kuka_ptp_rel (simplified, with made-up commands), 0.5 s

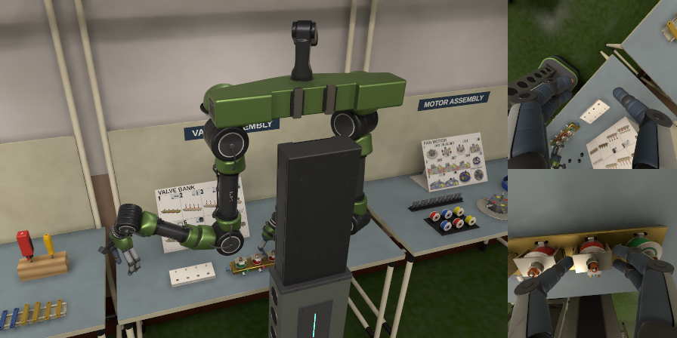R joints -27 -12 89 38 -65 104, 326 -31 871, -3 -4 -100, 2 -100 4, 57, tips 0 -36 145, 12 38 147, -12 38 147. L joints 93 -4 127 33 -97 134, 122 581 1138, 0 0 -100, 82 57 0, 60, tips 0 39 145, 12 -38 146, -12 -38 147. Torso joints 843. Base. Camera -1059 483 2111, 84 -26 -48, -30 -95 0

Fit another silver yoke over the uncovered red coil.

R: PTP_REL {A1 0.03, A2 -0.58, A3 2.66, A4 -0.56, A5 -1.65, A6 1.36}
R: GRIP(65.3)
R: SET_thumb({thumb_x 0.0, thumb_y -3.5, thumb_z 0.6})
R: SET_middle({middle_x 0.0, middle_y -1.0, middle_z 0.1})
L: GRIP(60.3)
